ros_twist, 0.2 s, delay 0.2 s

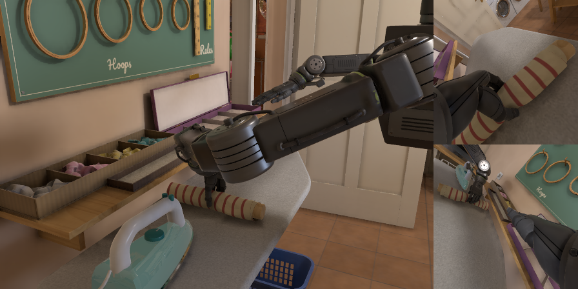R 482 -260 1083, 16 19 -97, 62 74 25, 25, tips 47 87 62, 23 121 81, 4 129 86, -15 121 82, -34 103 71. L 507 119 916, 0 10 -99, 2 99 10, 38, tips 15 -14 105, 18 -65 105, 3 -65 105, -11 -63 102, -23 -61 92. Base. Camera 37 911 1366, 48 -82 -30, -87 -50 0

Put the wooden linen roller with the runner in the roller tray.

right_twist: {linear: {x: 0.000, y: 0.000, z: 0.000}, angular: {x: 0.00, y: 0.00, z: 0.00}}
right_gripper: {position: 0.025}
right_thumb: {thumb_x: 0.000, thumb_y: 0.000, thumb_z: 0.000}
right_index: {index_x: 0.000, index_y: 0.000, index_z: 0.000}
right_middle: {middle_x: 0.000, middle_y: 0.000, middle_z: 0.000}
right_ring: {ring_x: 0.000, ring_y: 0.000, ring_z: 0.000}
right_little: {little_x: 0.000, little_y: 0.000, little_z: 0.000}
left_twist: {linear: {x: -0.040, y: -0.010, z: 0.048}, angular: {x: 0.00, y: 0.00, z: 0.00}}
left_gripper: {position: 0.024}
left_thumb: {thumb_x: 0.000, thumb_y: 0.000, thumb_z: 0.000}
left_index: {index_x: 0.000, index_y: 0.000, index_z: 0.000}
left_middle: {middle_x: 0.000, middle_y: 0.000, middle_z: 0.000}
left_ring: {ring_x: 0.000, ring_y: 0.000, ring_z: 0.000}
left_little: {little_x: 0.000, little_y: 0.000, little_z: 0.000}
cmd_vel: {linear: {x: 0.000, y: 0.000}, angular: {z: 0.00}}
